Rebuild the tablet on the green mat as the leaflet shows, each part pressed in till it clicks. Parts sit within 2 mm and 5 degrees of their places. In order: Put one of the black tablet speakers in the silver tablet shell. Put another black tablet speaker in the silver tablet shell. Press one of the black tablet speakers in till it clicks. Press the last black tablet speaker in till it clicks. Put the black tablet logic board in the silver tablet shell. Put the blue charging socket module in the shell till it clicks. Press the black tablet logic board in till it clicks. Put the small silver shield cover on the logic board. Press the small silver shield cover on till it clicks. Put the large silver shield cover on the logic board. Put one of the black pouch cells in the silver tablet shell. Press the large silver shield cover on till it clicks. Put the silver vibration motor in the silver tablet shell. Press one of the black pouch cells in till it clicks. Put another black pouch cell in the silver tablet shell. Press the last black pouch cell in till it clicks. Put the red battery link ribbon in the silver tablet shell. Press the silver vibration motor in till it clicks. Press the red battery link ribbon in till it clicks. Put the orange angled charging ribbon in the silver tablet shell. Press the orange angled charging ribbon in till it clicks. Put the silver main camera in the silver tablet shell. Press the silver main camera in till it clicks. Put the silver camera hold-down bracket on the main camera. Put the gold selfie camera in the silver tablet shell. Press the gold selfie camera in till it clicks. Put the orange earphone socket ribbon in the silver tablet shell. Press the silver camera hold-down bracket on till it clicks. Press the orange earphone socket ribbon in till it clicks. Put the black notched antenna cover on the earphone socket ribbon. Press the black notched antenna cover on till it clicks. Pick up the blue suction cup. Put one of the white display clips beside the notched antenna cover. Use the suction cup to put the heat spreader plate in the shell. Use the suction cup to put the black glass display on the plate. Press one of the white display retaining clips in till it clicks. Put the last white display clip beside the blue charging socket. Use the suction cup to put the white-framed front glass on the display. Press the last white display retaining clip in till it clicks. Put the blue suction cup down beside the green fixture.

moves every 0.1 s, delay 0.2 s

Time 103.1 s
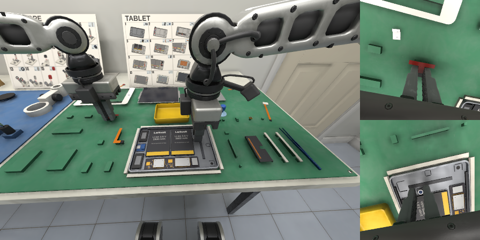C542 R510562301501600500504500400000e581497290 L443563321500600500600500505009e390501272 E500541

hold
R500502500
R500506500
R500510500
R500511500501500501500
R500513500
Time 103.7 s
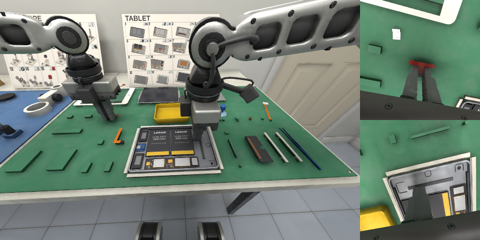C542 R510564301500600500504500400000e581498290 L443563321500600500600500505009e390501272 E500541

hold
R501509500
R501504500
R501502500
hold
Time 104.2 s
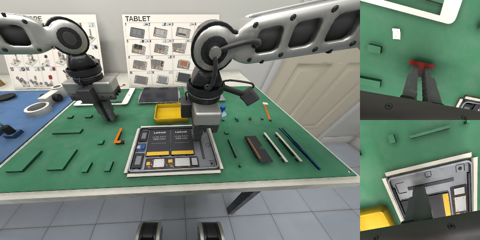C542 R510564301499600501504501400000e582498290 L443563321500600500600500505009e390501272 E500541

R500502500
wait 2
R500495500e500494497 L501493500
R501488501500500500500 L502487500
R506486506 L507488495
R512489514500499500516 L514494490
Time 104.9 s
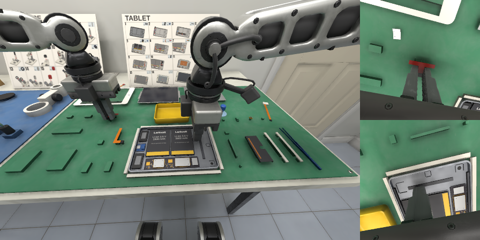C542 R511561301500600501504501400000e581496289 L443560321500600500600500505009e391500271 E500541

R520489523500498500500 L525497483e510489503
R526489531500497500500 L534498477e514485505
R532488536500497500500 L539498473
R534487538500496500500 L542499471500501500500
R535489539500496500500 L543500470
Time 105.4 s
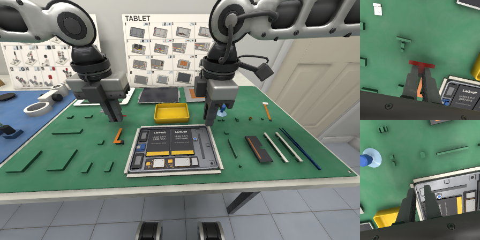C542 R522555314499600500508501400016e589499286 L457558311500600501600500505009e396494273 E500541

R535491540500496499500 L543501470e529484511
R535492541500496499500 L543502471e532483510
R535493541501496499500 L543502471e535484510
R536495541501496500500 L541503471e536487510
R535496541500496500500 L538504473e535489508
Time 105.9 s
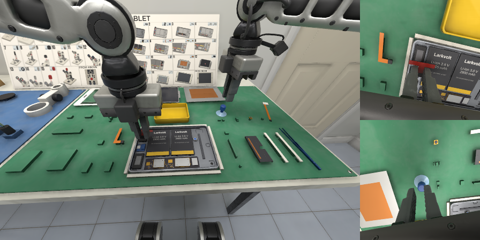C542 R541550335499600500515500401016e593503286 L480559295499600501600501504009e412486279 E500541

R534497540500497499500 L529506480e529493506
R531499537501497499500 L519507487
R525500529501497499500 L509505494
R516501520 L503502498
R507500510
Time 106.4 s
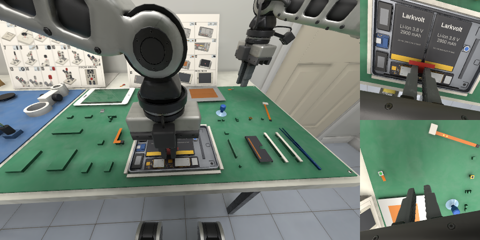C542 R558549355499600500521500402016e588506290 L493561286499600501600501504009e426482282 E500541

R502500503
hold
hold
R500500500500499500500
hold
R500500500500500500500 L500502500499499500500
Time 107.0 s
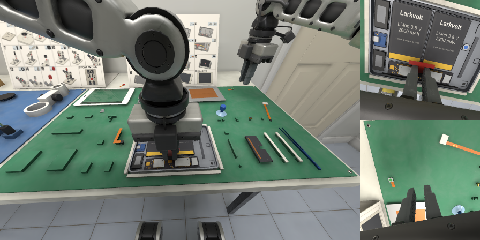C542 R560549357500600500522500402016e587506291 L493561286500600501600500504009e426482282 E500541

L500504500499498500500
L500505500
L499505500
hold
hold
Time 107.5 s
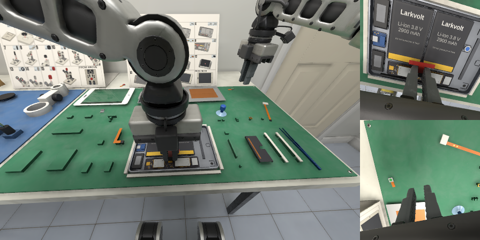C542 R560549357500600500522500402016e587506291 L493563286500600500600500506009e426483283 E500541

hold
L501500500500500500504
hold
L500500500
hold
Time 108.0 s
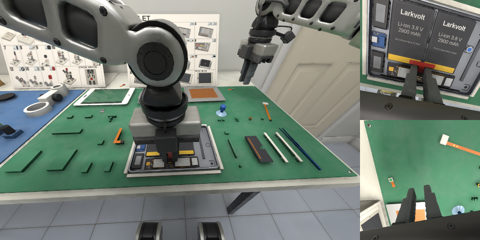C542 R560549357500600500522500402016e587506291 L493563286500600500600500506013e426483283 E500541

L500498500
L500496500
L500495502
L500497504500501500500
L500500505
hold
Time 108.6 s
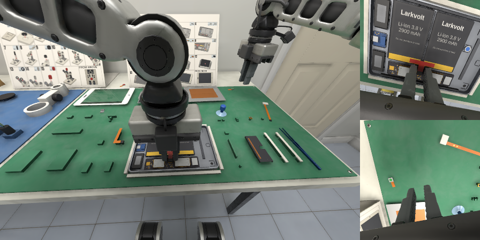C542 R560549357500600500522500402016e587506291 L493562286500600500600500506013e425483283 E500541

hold
hold
L500500500500500500487
hold
hold
